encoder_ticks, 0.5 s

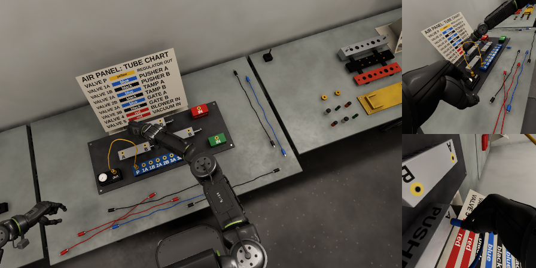R joints 70 4 -101 38 96 -11 -66, 720 13 99, 68 -10 -72, 17 98 2, 0, tips 12 35 105, 14 43 105, 5 38 53, -9 35 47, -18 35 43. L joints 97 93 -102 111 124 -57 -21, 400 330 269, -24 -35 -91, -82 57 0, 14, tips 13 -21 104, 13 -58 105, 6 -37 63, -8 -34 55, -18 -33 50. Torso joints 848. Base. Camera 186 -123 1220, 33 -11 -94, -34 -94 -1
2847,2092,897,2475,3136,1919,1297,0,12,35,105,14,43,105,5,38,53,-9,35,47,-18,35,43,3148,3102,882,3313,3454,1404,1813,14,13,-21,104,13,-58,105,6,-37,63,-8,-34,55,-18,-33,50,848,0,0,2048

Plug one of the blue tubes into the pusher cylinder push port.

2861,2096,875,2491,3115,1918,1343,0,14,56,96,18,23,95,5,38,55,-8,35,48,-18,35,44,3148,3103,883,3314,3454,1403,1814,14,13,-21,104,13,-58,105,6,-37,63,-8,-34,55,-17,-33,50,848,0,0,2048
